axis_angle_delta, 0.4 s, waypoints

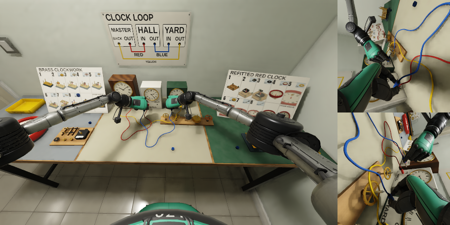R 658 -19 877, 55 -2 -83, 3 100 0, 2, tips 15 35 124, 16 59 125, 7 44 64, -10 43 57, -21 42 52. L 627 156 900, 60 -1 -80, 2 100 0, 2, tips 16 -35 124, 16 -59 125, 7 -45 64, -10 -43 57, -21 -41 52. Base. Head 0 42. Camera 104 0 1389, 71 0 -71, 0 -100 0

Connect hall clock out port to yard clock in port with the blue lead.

right position: 1.0 0.0 -0.1; gripper: 0.0; thumb: 0.1 0.5 -0.1; index: 0.1 -0.5 -0.2; middle: 0.0 0.0 0.0; ring: 0.0 0.0 -0.1; little: 0.0 0.0 0.0
left position: 0.0 0.0 0.0; gripper: 0.0; thumb: 0.1 -0.7 -0.2; index: 0.1 0.6 -0.2; middle: 0.0 0.0 0.0; ring: 0.0 0.0 0.0; little: 0.0 -0.1 -0.1
base: 0.0 0.0 0.0
